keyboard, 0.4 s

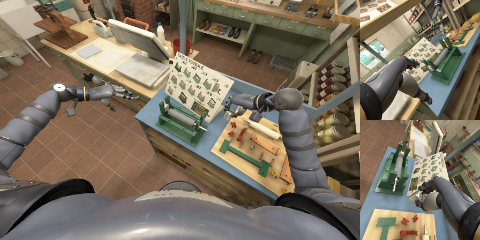R 234 485 329, -4 100 3, -59 -5 81, 18, tips 14 38 124, 23 72 128, 3 71 129, -13 87 121, -31 111 98. L -282 495 398, 41 90 15, -84 44 -33, 96, tips 15 12 123, 21 -106 124, 4 -106 125, -13 -107 122, -28 -104 102. Base. Camera 747, 0 85 52, 100 0 0

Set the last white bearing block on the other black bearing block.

R> a92 f1 w12 i1 q18 x15
